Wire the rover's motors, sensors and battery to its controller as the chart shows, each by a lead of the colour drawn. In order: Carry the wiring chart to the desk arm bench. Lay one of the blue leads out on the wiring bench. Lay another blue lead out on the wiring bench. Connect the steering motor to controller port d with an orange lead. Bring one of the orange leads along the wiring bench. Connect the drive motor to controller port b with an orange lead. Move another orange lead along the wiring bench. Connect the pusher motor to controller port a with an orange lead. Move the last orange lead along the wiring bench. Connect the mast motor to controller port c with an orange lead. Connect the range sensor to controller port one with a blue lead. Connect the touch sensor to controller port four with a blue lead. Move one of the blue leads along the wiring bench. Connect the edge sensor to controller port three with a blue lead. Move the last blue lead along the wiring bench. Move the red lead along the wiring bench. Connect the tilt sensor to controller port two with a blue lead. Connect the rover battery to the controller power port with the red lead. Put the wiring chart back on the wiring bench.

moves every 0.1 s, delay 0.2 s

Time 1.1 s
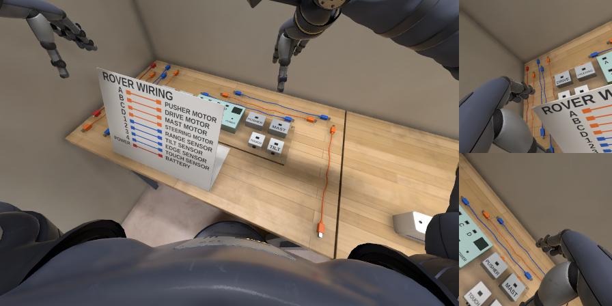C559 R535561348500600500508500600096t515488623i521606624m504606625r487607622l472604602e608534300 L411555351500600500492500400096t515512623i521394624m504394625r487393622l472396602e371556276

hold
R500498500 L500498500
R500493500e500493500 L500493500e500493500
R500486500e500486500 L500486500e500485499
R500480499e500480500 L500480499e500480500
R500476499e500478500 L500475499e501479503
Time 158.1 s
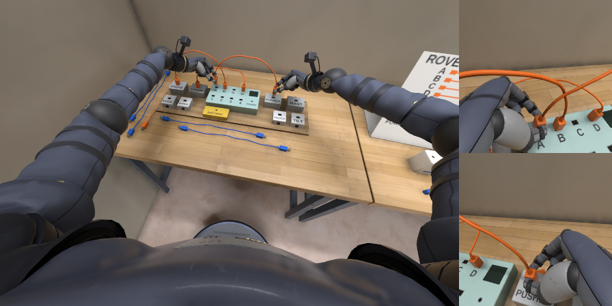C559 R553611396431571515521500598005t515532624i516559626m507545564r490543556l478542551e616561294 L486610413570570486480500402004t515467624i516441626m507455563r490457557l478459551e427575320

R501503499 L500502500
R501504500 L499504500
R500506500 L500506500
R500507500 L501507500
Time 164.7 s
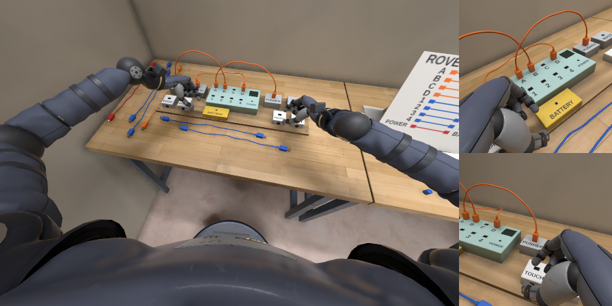C559 R555607354450582529517476596017t515525625i515569625m506543574r490540566l478539560e634575260 L468608372542590484450508413017t515476624i515430625m506457574r490460566l479461560e387571296

R507479482493499488500 L466499491506516506500
R508477485493499488500 L465499495506516506500
R509476487493499489500 L464500498506516506500
R510476489494499489500 L463500501506516506500
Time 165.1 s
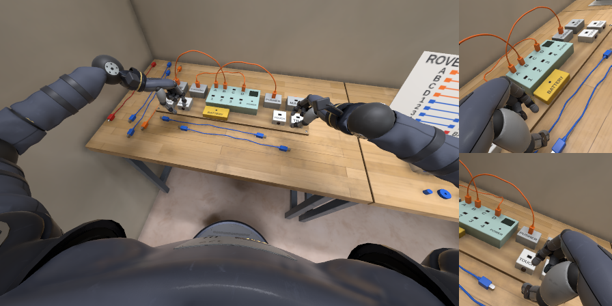C559 R558598342468592520512483598017t515525625i515569625m506543574r490540566l478539560e636566261 L451608365528595485428510431017t515476624i515430625m506457574r490460566l479461560e380568288

R510476491494500488500 L463502502506515506500
R510477491494500488500 L463503502506515506500
R510478490494499488500 L463506502506516507500e500495502
R510479489494499488500e497485512 L464509502506516507500
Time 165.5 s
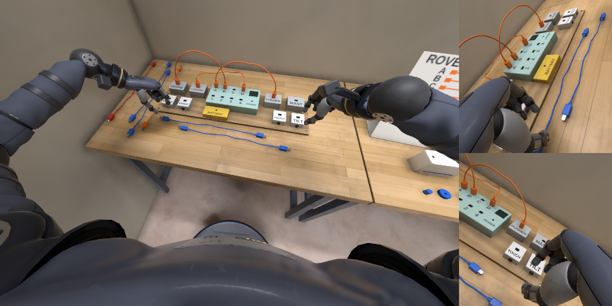C559 R562589338482597513510488599017t515525625i515570625m506543574r490540566l478539560e636562264 L437608365517598488415509448017t515476624i515430625m506457574r490460566l479461560e379567287

R509481487494500489500e498482510 L465513502506515506500
R508484486494500490500 L468518501506514506500
R506490486495500491500 L474521501505512505500
R504495488496500493500 L482520501503509504500
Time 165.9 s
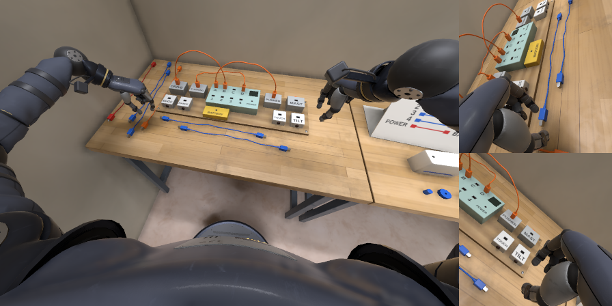C559 R567579332499600505508495600017t515525625i515570625m506543574r490540566l478539560e635555268 L420612366506600495405504470017t515476624i515430625m506457574r490460566l479461560e379566288

R502498493 L491512500
hold
hold
hold
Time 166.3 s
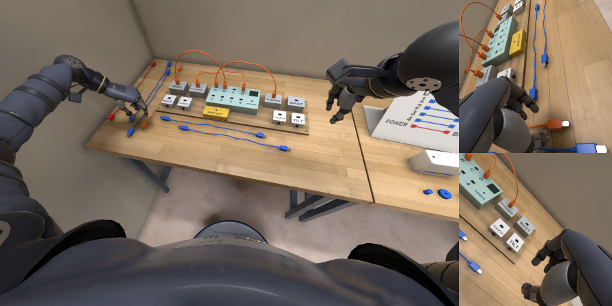C559 R570576327508600499508500600017t515525625i515570625m506543574r490540566l478539560e634552270 L412620366501600499401501483017t515476624i515430625m506457574r490460566l479461560e380568289

hold
hold
L500500501
hold
hold
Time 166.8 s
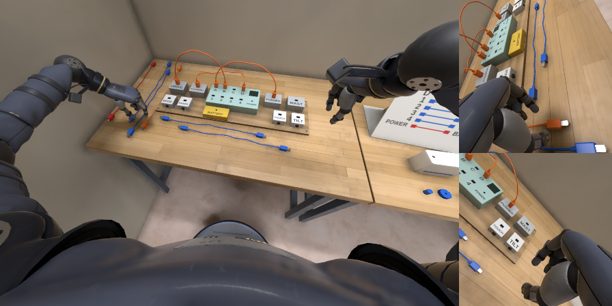C559 R570576327508600499508500600017t515525625i515570625m506543574r490540566l478539560e634552270 L412619367500600499402500483017t515476624i515430625m506457574r490460566l479461560e380568289

L500501500t500499500
L500512499t500496500i500504500
L500523499501501500500
L500526499t500499500i500501500
L500522500t500495499i501504499m500500499r500499499l500500499
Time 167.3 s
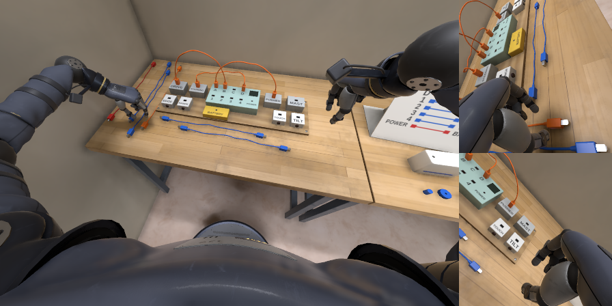C559 R570576327508600499508500600017t515525625i515570625m506543574r490540566l478539560e634552270 L412622367500600499402500483016t515475624i515431625m506457574r490460566l479461560e380569289

L500513500t500499500i500501500m500499500r500500501
L500504500t500497500i500503500m500500499r500499500
Lt500494499i500506499m500500498r500500498l500499498
Lt500499500i500501500m500500501r500500501l500500501
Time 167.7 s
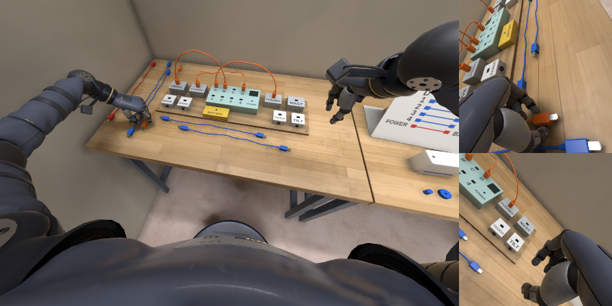C559 R570576327508600499508500600017t515525625i515570625m506543574r490540566l478539560e634552270 L412631367500600500401500484010t515470624i516435625m506456574r490460565l479461559e382572289

Lt500498501i500502501r500500501l500500501
Lt500499500i500501500m500500501r500500501
Lt501493498i501507498m500500498r500500498l500500498
Lt501488496i502511496m500500497r500500497l501500497
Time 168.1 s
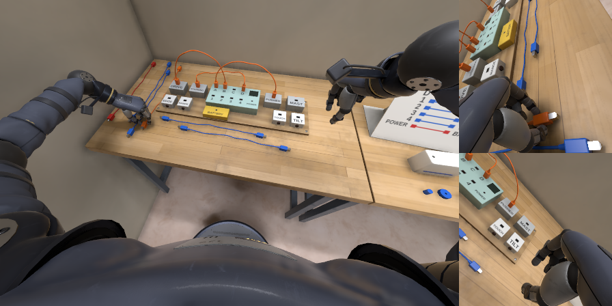C559 R570576327508600499508500600017t515525625i515570625m506543574r490540566l478539560e634552270 L412631367500600500401500484007t515468624i515436625m506456574r490460566l479461559e382572289

Li501510497m500500497r500500497
Lt500490497m500500497r500500497l501499497
Lm500500497r500500497
Lm500500497r500500497l500500498
